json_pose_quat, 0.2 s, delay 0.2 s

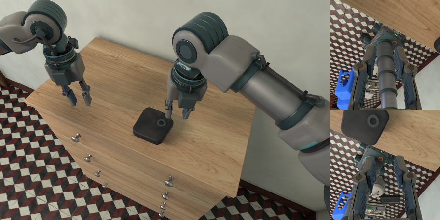R 457 49 208, 5 9 -100, 52 -85 -5, 30. L 381 313 158, -5 -10 -99, 55 -83 5, 29. Base. Camera 176 -52 614, 53 26 -80, 51 -86 6
{"right": {"position": [0.457, 0.049, 0.208], "rotation": [0.034, -0.961, -0.272, -0.036], "gripper": 0.030}, "left": {"position": [0.381, 0.313, 0.158], "rotation": [0.040, 0.956, 0.289, -0.039], "gripper": 0.029}, "base": [0.000, 0.000, 0.000]}

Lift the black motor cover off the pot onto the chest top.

{"right": {"position": [0.461, 0.043, 0.177], "rotation": [0.055, -0.910, -0.407, -0.054]}, "left": {"position": [0.403, 0.286, 0.141], "rotation": [0.063, 0.897, 0.434, -0.056]}}
